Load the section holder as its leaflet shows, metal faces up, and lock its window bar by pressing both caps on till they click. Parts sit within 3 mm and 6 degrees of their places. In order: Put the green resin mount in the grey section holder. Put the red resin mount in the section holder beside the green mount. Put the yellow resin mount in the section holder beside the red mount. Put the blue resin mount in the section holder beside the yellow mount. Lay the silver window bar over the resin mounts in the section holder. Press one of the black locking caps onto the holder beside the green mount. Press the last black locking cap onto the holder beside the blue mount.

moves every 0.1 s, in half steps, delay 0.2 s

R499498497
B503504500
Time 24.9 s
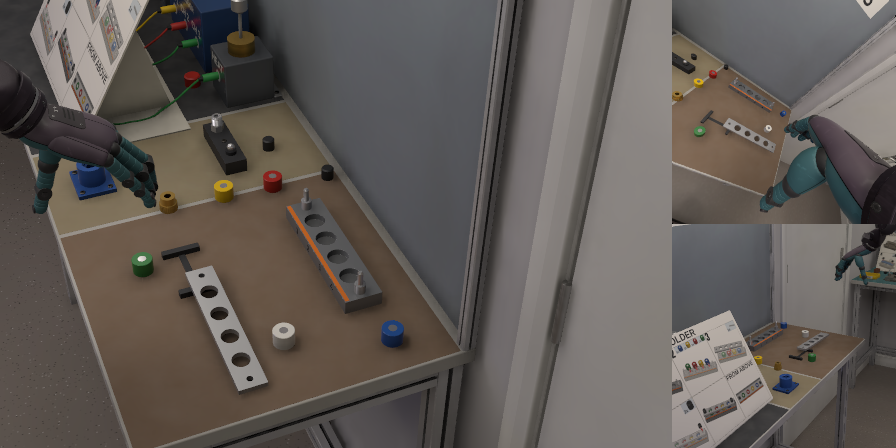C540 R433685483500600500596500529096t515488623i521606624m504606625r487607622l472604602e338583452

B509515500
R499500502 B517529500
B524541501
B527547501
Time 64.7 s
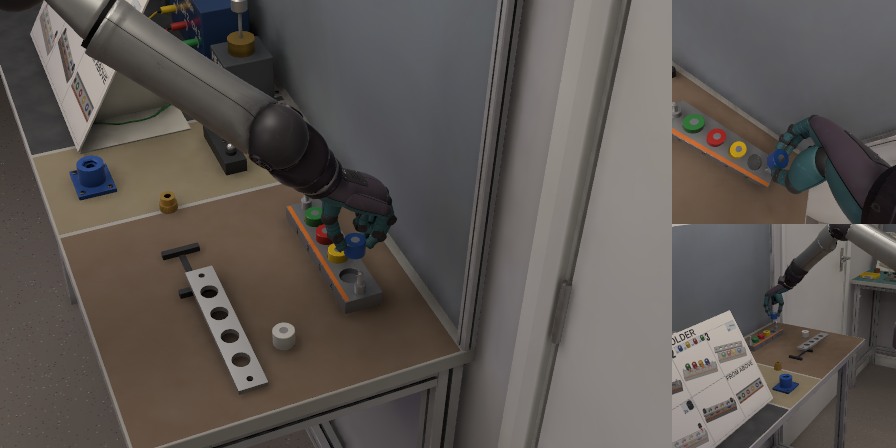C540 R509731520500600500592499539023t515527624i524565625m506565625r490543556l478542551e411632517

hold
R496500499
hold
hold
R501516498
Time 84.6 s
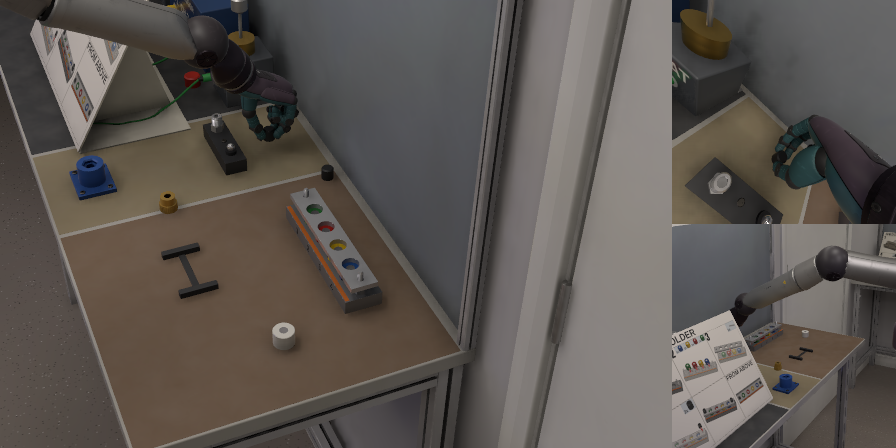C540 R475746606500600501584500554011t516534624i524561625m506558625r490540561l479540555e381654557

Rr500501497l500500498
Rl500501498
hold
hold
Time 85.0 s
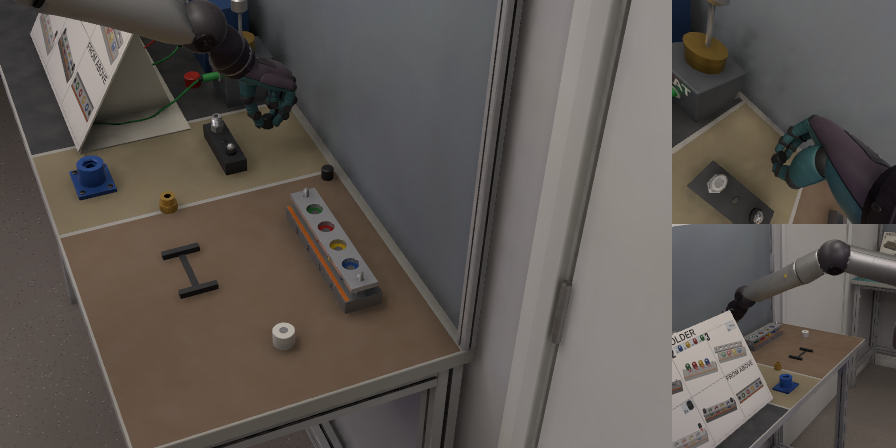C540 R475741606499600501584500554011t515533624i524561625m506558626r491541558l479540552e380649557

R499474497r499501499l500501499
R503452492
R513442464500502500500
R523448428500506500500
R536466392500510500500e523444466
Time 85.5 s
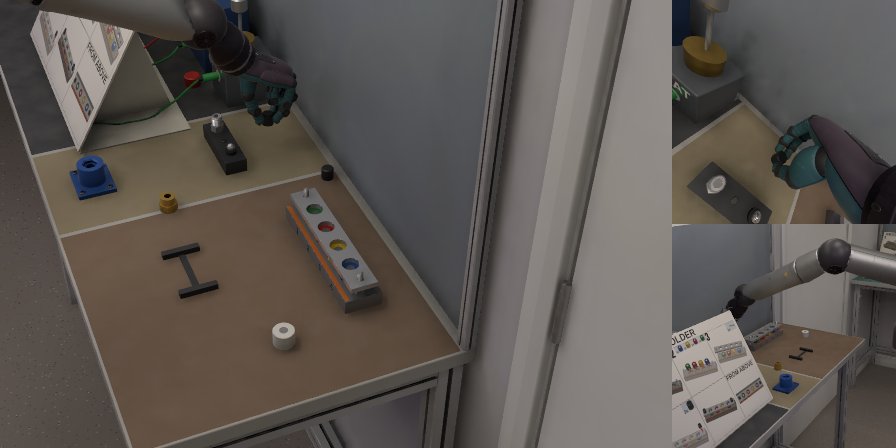C540 R475738606500600501584500554011t515533624i524561625m506558626r490542556l478542551e380648557

R541480372500514500500e532446458
R544490363500516500500
R545496361500516500500
R545498361500516500500
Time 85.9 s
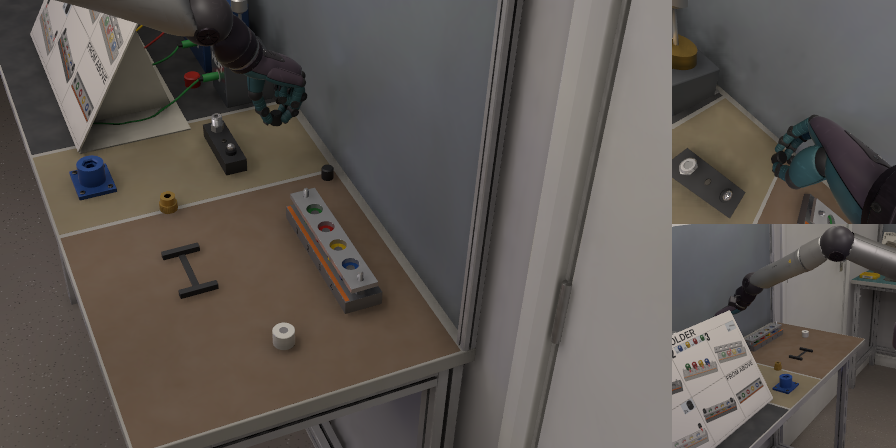C540 R480731592500600501587500550011t515533624i524561625m506558626r490542556l478542551e382639552

R544502365500514500500
R536508387500512500500e544482454
R526516416e539492463
R515514450e525498477
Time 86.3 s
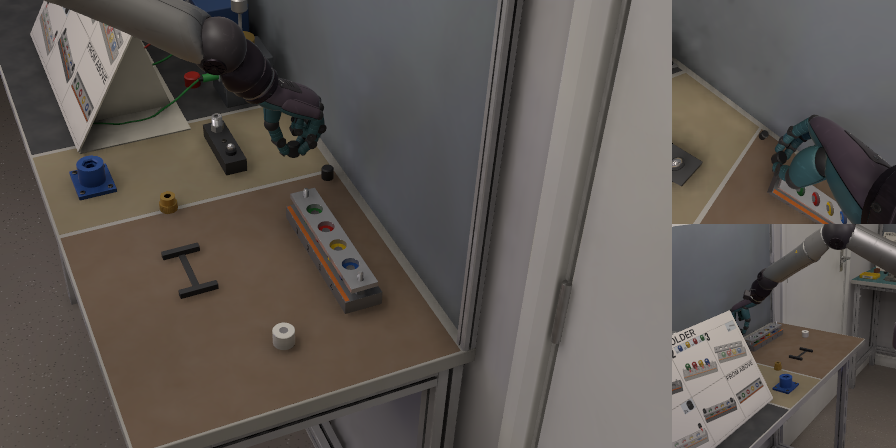C540 R487731571500600501591500542011t515533624i523561625m506558626r490542556l478542551e389633544

R505510474498502499500e514502490
Re505504498
hold
hold
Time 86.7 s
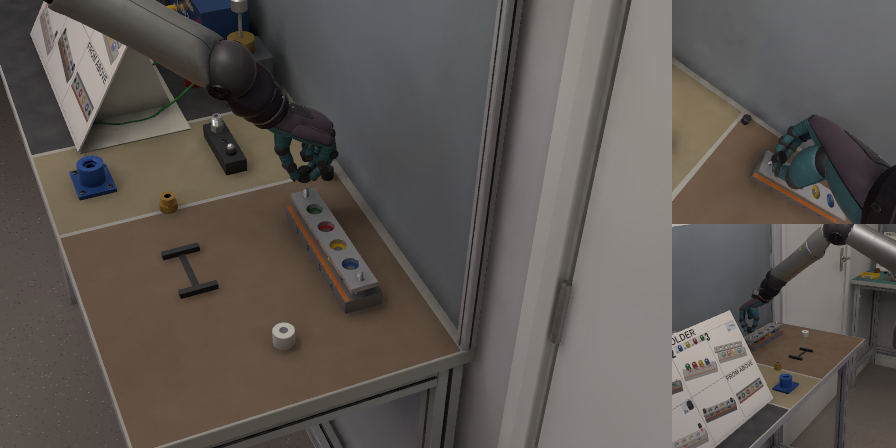C540 R491734560500600501592500539011t515533624i523561625m506558626r490542556l478542551e394632539

hold
R501508496
R503516497
R503522497
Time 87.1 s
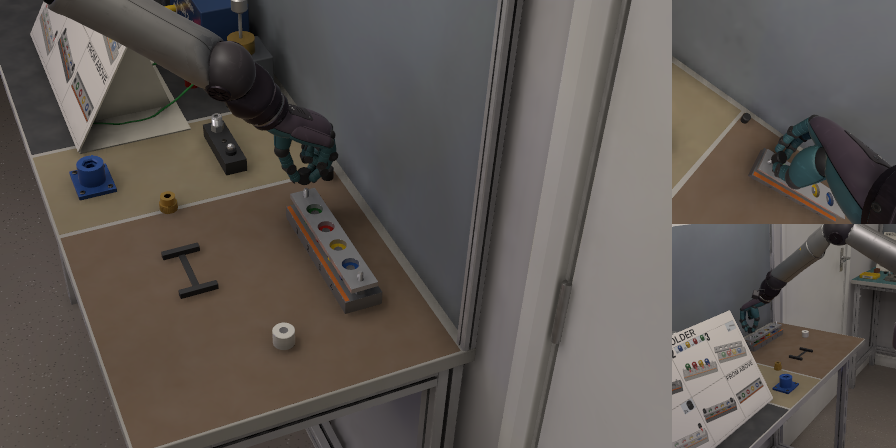C540 R491734560500600500592500539011t515533624i523561625m506558626r490542556l478542551e394632539

R503520497
R501516496
R499514496
R499510497
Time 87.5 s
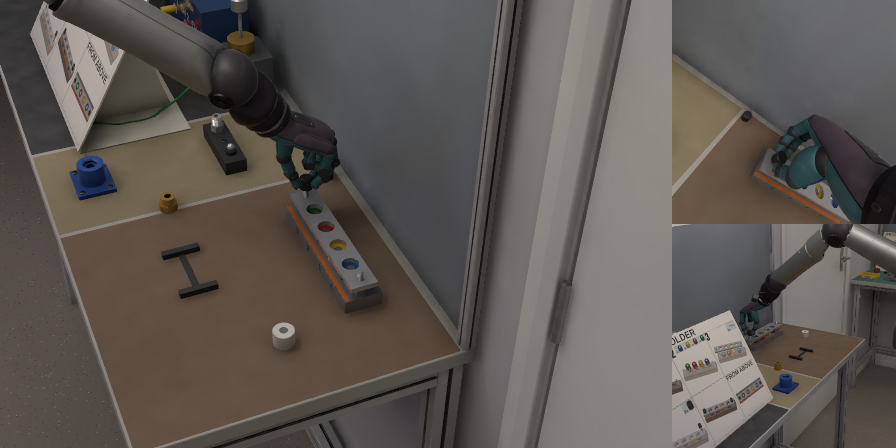C540 R492737560500600500592500539011t515533624i524561625m506558626r490542556l478542551e395634539

hold
hold
hold
hold
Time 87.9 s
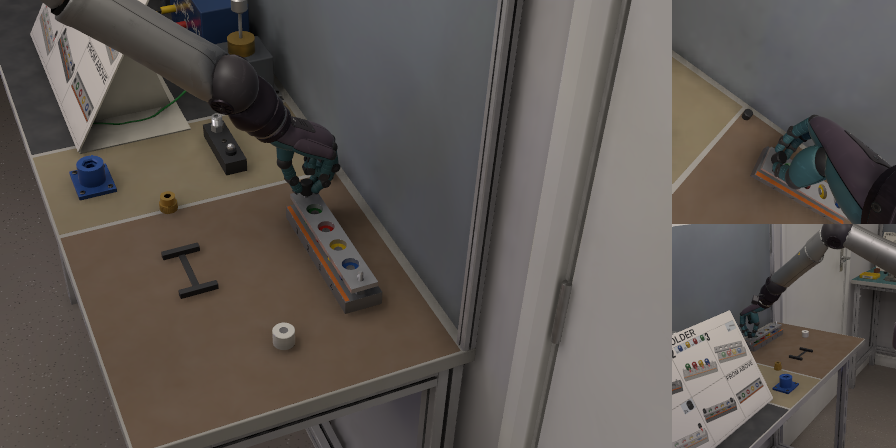C540 R492739560500600500592500539011t515533624i524561625m506558626r490542556l478542551e396635539

R499506497t500513496i499493498m500494497r500501500
R499514497t500515495i499493497m500493496
R499520496t500516495i499492497m500492496
R499518496r500501500
R499516497t500517495
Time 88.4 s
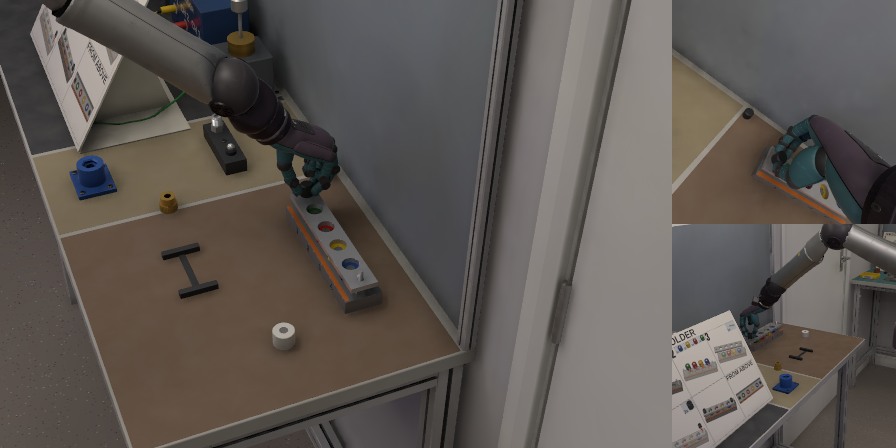C540 R492740560500600500592500539011t515533624i524560625m506558625r490542556l478542551e396635539

R499518497t501519493i498491497m500491496
R499518497t501522492
Rt502523491i498491497m500491496
R497508497
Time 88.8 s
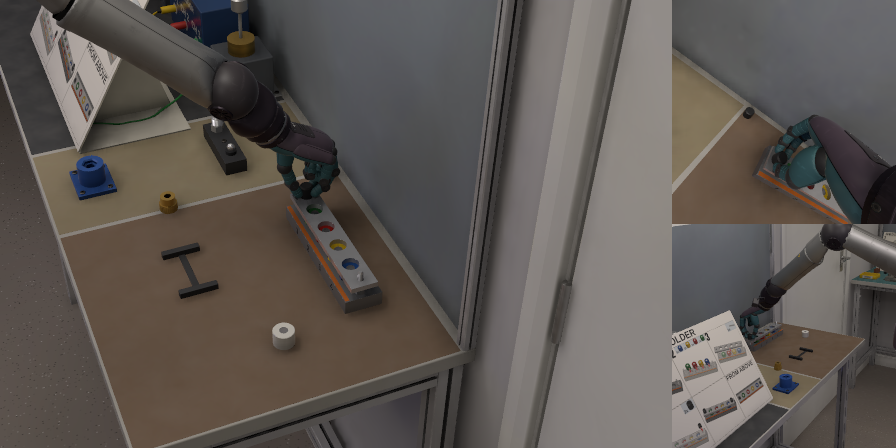C540 R492741560501600500592499539010t515533624i524559624m506557624r490543556l478542551e397636539

R497500497
R497496497
R499492497
R499494497502500501500
R499498497
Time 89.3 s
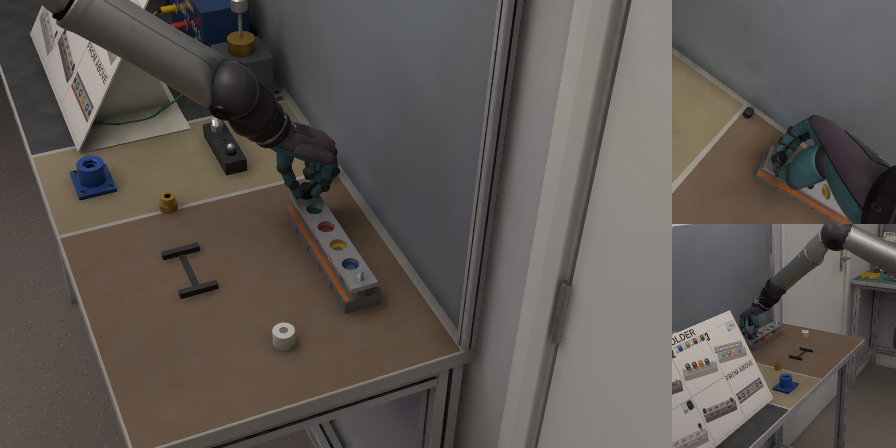C540 R492741560500600500592500539010t515533624i524559625m506557625r490543556l478542551e397636539

hold
R499500497
hold
hold
